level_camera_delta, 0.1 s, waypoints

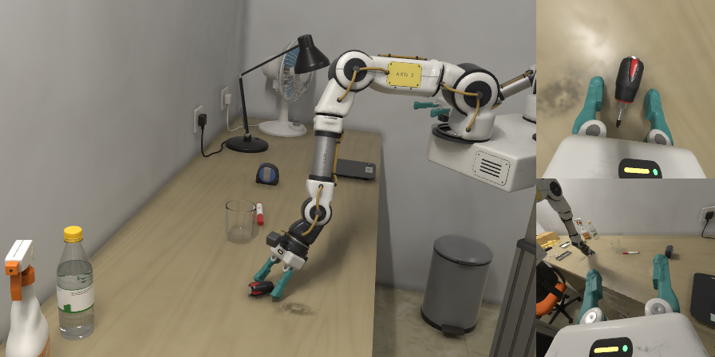R 514 390 1743, -93 7 -37, -37 -2 93, 72. L 53 672 1124, -48 83 -28, -51 -1 86, 58. Camera 691, 3 35 94, 100 -8 0

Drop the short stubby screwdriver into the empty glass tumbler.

R500500500500500500500 L500500500499500499460
